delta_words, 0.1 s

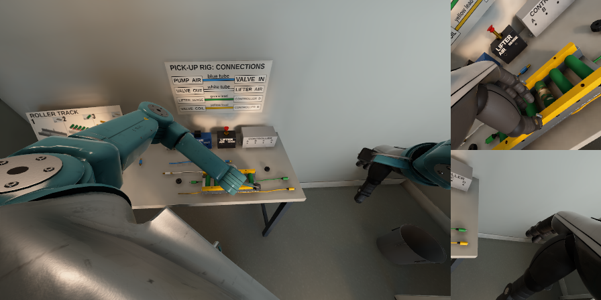R 336 321 199, 0 100 0, 57 0 82, 96, tips 15 -12 123, 21 106 124, 4 106 125. L 25 581 345, 0 100 0, 8 0 -100, 24, tips 15 -27 125, 21 -66 125, 4 -66 125. Base. Head 35 47. Camera 667, 0 73 68, 100 0 0

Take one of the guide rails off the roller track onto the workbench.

R right 0 L right 1 down 5 tipaway 0 close 1t500500500i500500500m500500500 B500500500
